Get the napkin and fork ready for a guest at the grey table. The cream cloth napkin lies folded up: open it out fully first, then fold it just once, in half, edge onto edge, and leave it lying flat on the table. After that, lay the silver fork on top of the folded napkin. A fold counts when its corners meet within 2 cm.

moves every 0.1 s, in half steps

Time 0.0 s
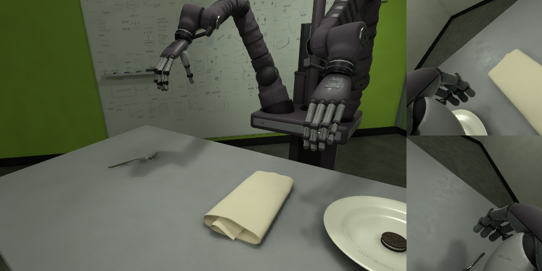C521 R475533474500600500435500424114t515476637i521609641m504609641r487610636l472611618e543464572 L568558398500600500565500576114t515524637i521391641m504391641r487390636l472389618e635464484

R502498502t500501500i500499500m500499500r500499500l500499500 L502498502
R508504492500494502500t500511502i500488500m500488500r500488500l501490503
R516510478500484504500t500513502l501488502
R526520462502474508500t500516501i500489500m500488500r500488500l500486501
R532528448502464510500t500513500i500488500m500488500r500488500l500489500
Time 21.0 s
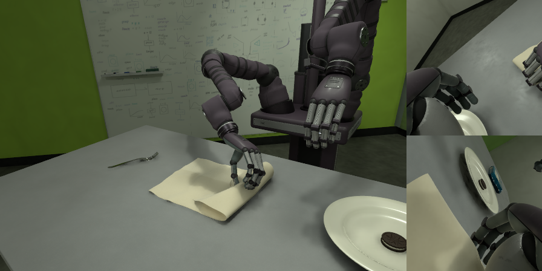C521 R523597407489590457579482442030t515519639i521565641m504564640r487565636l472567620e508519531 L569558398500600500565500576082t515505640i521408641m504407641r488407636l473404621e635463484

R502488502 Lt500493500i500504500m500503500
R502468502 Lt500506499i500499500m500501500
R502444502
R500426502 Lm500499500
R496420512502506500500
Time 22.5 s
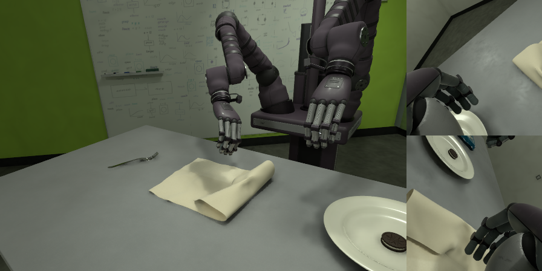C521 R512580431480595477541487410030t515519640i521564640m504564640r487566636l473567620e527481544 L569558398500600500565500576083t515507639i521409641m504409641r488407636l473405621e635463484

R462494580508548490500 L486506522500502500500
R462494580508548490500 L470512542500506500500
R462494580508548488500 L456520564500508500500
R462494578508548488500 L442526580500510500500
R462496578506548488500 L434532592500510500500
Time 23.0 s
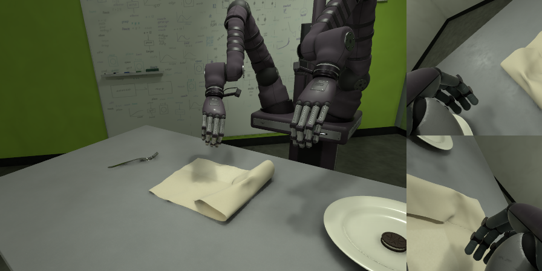C521 R503579449483598491504492400030t515519640i521564640m504564640r487566636l473567620e540471547 L562561406500600500567500574083t515507639i521409641m504409641r488407636l473405621e632463488

R462496578504546488500 L430534598500512500500
R460496578504546488500 L428534600500512500500
R460496580504546486500 L428534600500512500500
R462496578504548486500 L428534602500514500500
R462498580502548486500 L430534598500512500500
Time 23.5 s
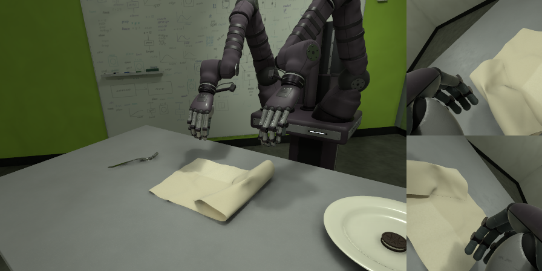C521 R495579465491600498471495405030t515519640i521564640m504564640r487566636l473567620e548467549 L547568426501600500574499568083t515507639i521409641m504409641r488407636l473405621e621464498

R464498578502548488500 L432532594500512502500
R464498574500544488500 L442528582500510502500
R470498566500540490500 L454522566500508500500
R476496550500530492500 L470514544500506500500
R488498530 L484508524
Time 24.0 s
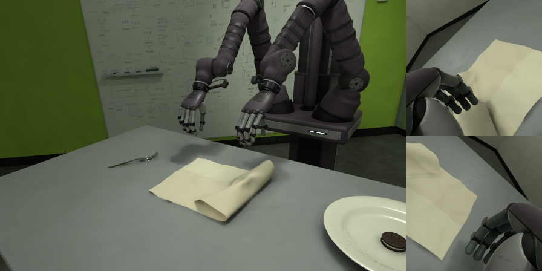C521 R489579480499600499443499418030t515519640i521564640m504564640r487566636l473567620e553464550 L535574441500600500578500563083t515507639i521409641m504409641r488407636l473405621e613467507

R496498514500508498500
L500500504
hold
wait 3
L504496502
hold
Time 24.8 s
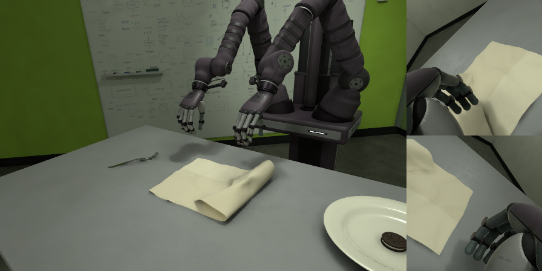C521 R488579481500600499441500420030t515519640i521564640m504564640r487566636l473567620e554464550 L534574443500600500578500562083t515507639i521409641m504409641r488407636l473405621e613467507

hold
hold
L486508492
L464520484
L436536470500498500500
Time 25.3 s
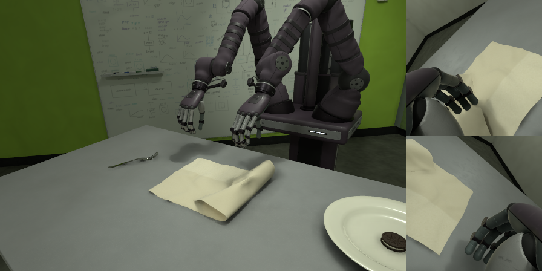C521 R488579481500600499441499420030t515519640i521564640m504564640r487566636l473567620e554464550 L531576441500600500578500562083t515507639i521409641m504409641r488407636l473405621e611468506

L414548460
L398558452500496502500
L392562450
L400564452500496502500
L418564458
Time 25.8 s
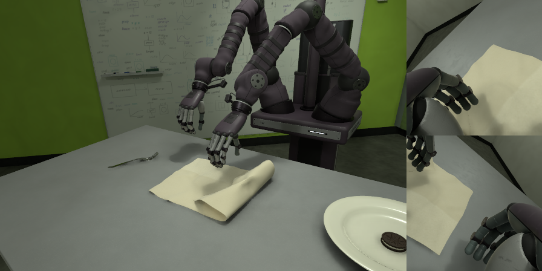C521 R488579481500600499441499420030t515519640i521564640m504564640r487566636l473567620e554464550 L511588431501600501577499564083t515507639i521409641m504409641r488407636l473405621e593482497

L448566464
L480566470
L512556470
L538542466
L556522458
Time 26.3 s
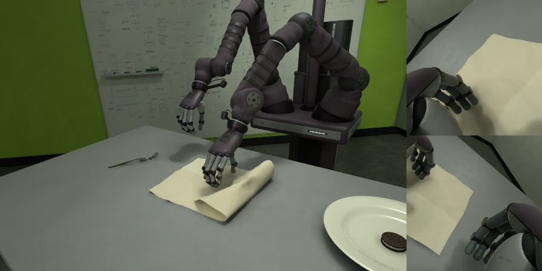C521 R488579481500600499441500420030t515519640i521564640m504564640r487566636l473567620e554464550 L509600424500600500577499564083t515507639i521409641m504409641r488407636l473405621e586492491

L566510454
L568502452
L570500452
L572498452
L572498452
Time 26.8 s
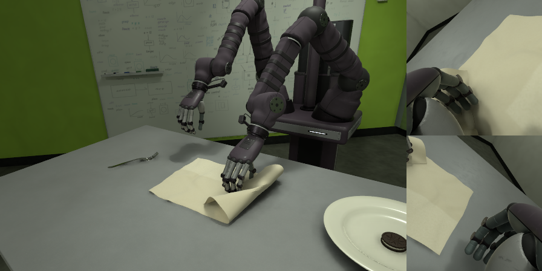C521 R488579481500600499441500420030t515519640i521564640m504564640r487566636l473567620e554464550 L523601415500600500577500564083t515507639i521409641m504409641r488407636l473405621e593488483

L572498452
L572498452
L570498452
L570498450
L570498450
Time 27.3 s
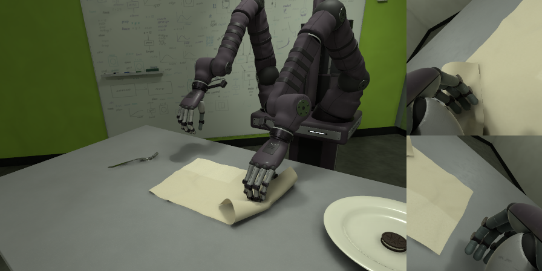C521 R488579481500600499441500420030t515519640i521564640m504564640r487566636l473567620e554464550 L537601405500600500577500564083t515507639i521409641m504409641r488407636l473405621e602485474

L572500452
L572498452
L570496452
L566484456
L560464460
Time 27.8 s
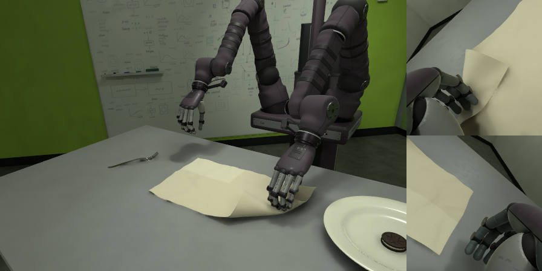C521 R488579481500600499441500420030t515519640i521564640m504564640r487566636l473567620e554464550 L551600395500600500577500564083t515507639i521409641m504408641r488407636l473405621e613483465

L552430478500496500500
L552404498500492500500t500493500i500506500m500506500r500506500l500506500
L560406532500484500500t500487500i500512500m500512500r500512500l500512500
L576424560500476500500t500488500i500512500m500512500r500512500l500512500
L588444580500472500500t500490500i500512500m500512500r500512500l500512500
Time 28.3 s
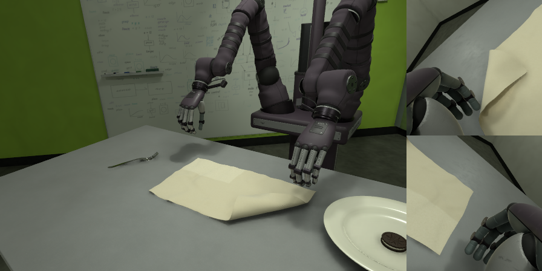C521 R488579481500600499441500420030t515519640i521564640m504564640r487566636l473567620e554464550 L562585397500600500572500570061t515496639i521420641m504419641r488419636l473416621e624472472

L590454586500468500500t500492500i500512500m500512500r500512500l500512500
L580464576500472500500i500512500m500512500r500512500l500512500
L562472560500478498500t500495500i500506500m500505500r500505500l500505500
L540482536500486498500t500495500i500505500m500505500r500505500l500505500
Lt500494500
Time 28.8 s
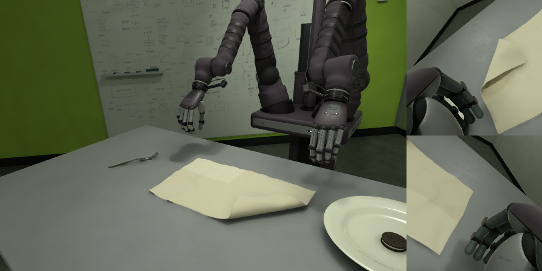C521 R488579481500600499441500420030t515519640i521564640m504564640r487566636l473567620e554464550 L577578411499600500558501581034t515485640i521435641m504435641r488434636l473432621e626464493

L510496508t500501500i500503500r500503500
Lt500489498i500508497m500505498
Lt500497500i500501500m500501500
Lt500489498i500503499m500502499
Lt500502501i500496501m500498501
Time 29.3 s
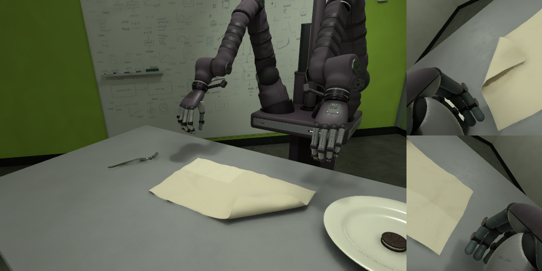C521 R488579481500600499441500420030t515519640i521564640m504564640r487566636l473567620e554464550 L578578412500600500558500582020t515475638i521440640m504438640r488436636l473433621e626463495

hold
L500498502
hold
hold
L480504502500508500500t500511500i500489500m500489500r500490500l500490500
L458510504500518500500i500488500r500489500l500489500
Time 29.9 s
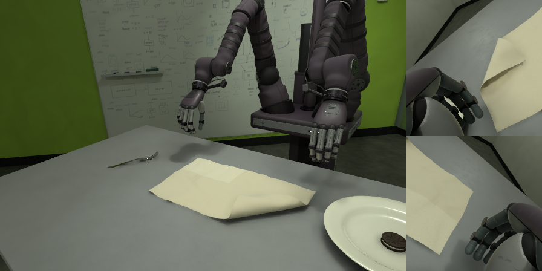C521 R488579481500600499441500420030t515519640i521564640m504564640r487566636l473567620e554464550 L576578412500600500559500580040t515485640i521431640m504430641r488430636l473427621e625463494

L430518504500530500500
L410522506500538500500t500503500
L398524508500544502500m500499500
L390524508500546502500
L388524508500548502500
